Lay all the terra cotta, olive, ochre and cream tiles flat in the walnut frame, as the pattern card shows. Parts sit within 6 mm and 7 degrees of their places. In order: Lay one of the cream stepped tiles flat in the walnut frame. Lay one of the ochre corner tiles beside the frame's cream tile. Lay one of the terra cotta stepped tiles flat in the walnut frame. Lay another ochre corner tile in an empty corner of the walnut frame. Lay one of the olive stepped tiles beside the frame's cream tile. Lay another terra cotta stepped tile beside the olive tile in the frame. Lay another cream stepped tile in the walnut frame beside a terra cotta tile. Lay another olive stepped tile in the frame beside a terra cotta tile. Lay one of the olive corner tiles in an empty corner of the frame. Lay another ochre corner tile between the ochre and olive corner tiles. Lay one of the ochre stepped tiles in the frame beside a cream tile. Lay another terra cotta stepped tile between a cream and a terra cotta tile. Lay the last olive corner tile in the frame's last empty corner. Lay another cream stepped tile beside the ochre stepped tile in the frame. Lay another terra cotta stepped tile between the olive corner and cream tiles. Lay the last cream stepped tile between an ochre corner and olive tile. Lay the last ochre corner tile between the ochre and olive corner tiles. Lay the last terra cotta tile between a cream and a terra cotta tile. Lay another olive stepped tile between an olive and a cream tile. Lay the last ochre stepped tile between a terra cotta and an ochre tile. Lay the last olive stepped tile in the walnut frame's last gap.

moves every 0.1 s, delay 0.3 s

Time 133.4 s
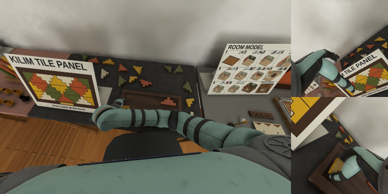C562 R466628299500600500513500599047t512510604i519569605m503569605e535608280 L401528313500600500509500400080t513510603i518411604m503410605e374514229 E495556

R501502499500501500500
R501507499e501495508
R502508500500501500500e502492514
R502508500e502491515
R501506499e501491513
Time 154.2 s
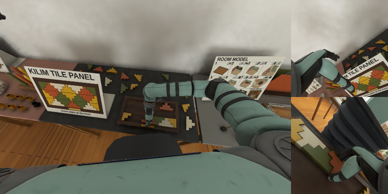C559 R506649298499600501485501401051t513505605i517568605m503569605e575583309 L401529319500600500509500400080t513510603i518411604m503410605e381502227 E495556

R511485499499510500500t500494500i501506500m501506500
R523489498499518500500t500498500i501502500
R534492497500525500500t500501500
R543496497500530500500 L502498498
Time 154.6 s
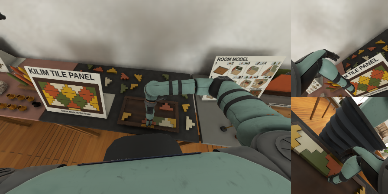C559 R508643298499600501479501402064t513500604i517578605m503577606e577580310 L401529319500600500509500400080t513510603i518411604m503410605e381502227 E495556

R549498496499532500500
R551499494499533500500
R550500494500534500500
R549500495500534500500
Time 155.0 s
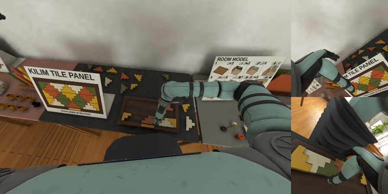C559 R523641297500600501443500418066t513500604i518578605m504578605e598577302 L400529319500600500509500400080t513510603i518411604m503410605e381502227 E495556

R549499496500534500500
R549499496500533500500
R549501496500533500500
R544506497500531500500
